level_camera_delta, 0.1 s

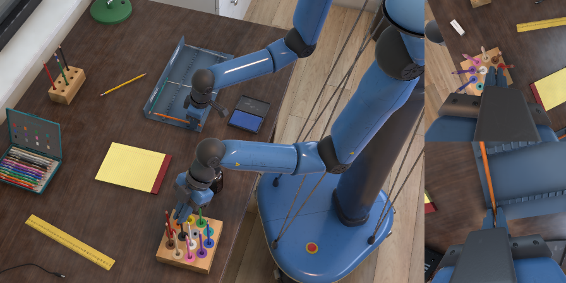R -88 1331 1017, -17 98 6, 33 0 95, 9. L -111 1196 600, -38 86 -33, -65 0 76, 6. Base. Camera 1357, -2 82 58, 100 2 0

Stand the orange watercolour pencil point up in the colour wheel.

R500500500500500500491 L500500500500500500494 B500500500
